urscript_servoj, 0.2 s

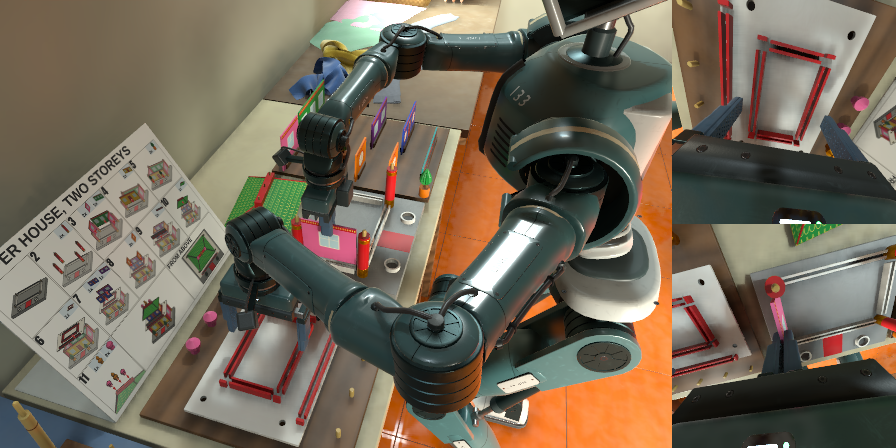R joints 94 -17 -95 66 -85 92 -97, 399 151 117, 0 -11 -99, -1 -99 11, 3. L joints 85 71 -93 104 -93 83 -58, 430 371 72, 0 0 -100, 100 -1 0, 110. Torso joints 302. Base. Camera 170 835 749, 23 -72 -65, -95 -30 0
servoj([1.6390, -0.2961, -1.6664, 1.1496, -1.4787, 1.6059, -1.6957]) # right
rq_move(249) # right
servoj([1.4902, 1.2428, -1.6213, 1.8131, -1.6272, 1.4521, -1.0050]) # left
rq_move(1) # left
set_torso([0.302])
set_base([0.000, 0.000, 0.0000])

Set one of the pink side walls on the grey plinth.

servoj([1.6290, -0.3087, -1.6767, 1.1316, -1.4856, 1.5996, -1.7016]) # right
rq_move(255) # right
set_base([0.000, 0.000, -0.0001])
